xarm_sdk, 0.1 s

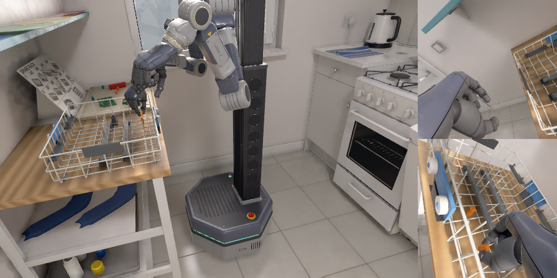R 396 29 885, 0 0 -100, 71 70 -1, 2, tips 15 35 125, 16 57 125, 7 45 62, -10 43 56, -22 42 51. L 345 421 1097, 17 0 -98, -95 -26 -17, 17, tips 15 -24 124, 15 -69 125, 6 -43 75, -10 -41 66, -21 -40 59. Base. Camera 339 1112 1328, -19 -85 -50, -97 25 -6
right.set_servo_cartesian([396.1, 29.1, 885.0, -179.7, 0.0, 134.7])
right.set_gripper_position(14)
right.move_thumb(15.1, 34.5, 124.6)
right.move_index(15.9, 57.3, 125.5)
right.move_middle(6.7, 45.0, 62.5)
right.move_ring(-10.4, 42.7, 55.7)
right.move_little(-21.9, 42.1, 51.1)
left.set_servo_cartesian([344.8, 421.2, 1097.1, -170.4, -2.7, -75.3])
left.set_gripper_position(151)
left.move_thumb(15.0, -24.2, 124.1)
left.move_index(15.1, -69.1, 125.0)
left.move_middle(5.9, -43.3, 74.5)
left.move_ring(-10.0, -40.6, 66.3)
left.move_little(-21.0, -39.5, 59.5)
base.move(0.0, 0.0, 0.0)

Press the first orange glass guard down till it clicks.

right.set_servo_cartesian([397.2, 29.1, 886.3, -179.9, 0.0, 134.7])
right.set_gripper_position(0)
right.move_thumb(15.1, 36.5, 123.7)
right.move_index(15.8, 55.4, 124.6)
right.move_middle(6.7, 45.0, 63.5)
right.move_ring(-10.4, 42.7, 56.7)
right.move_little(-21.2, 41.3, 51.9)
left.set_servo_cartesian([344.4, 421.2, 1097.3, -170.4, -2.6, -75.3])
left.set_gripper_position(150)
left.move_thumb(14.8, -24.1, 123.9)
left.move_middle(5.9, -44.1, 75.3)
left.move_little(-20.9, -39.5, 59.5)
base.move(0.1, 0.0, 0.0)
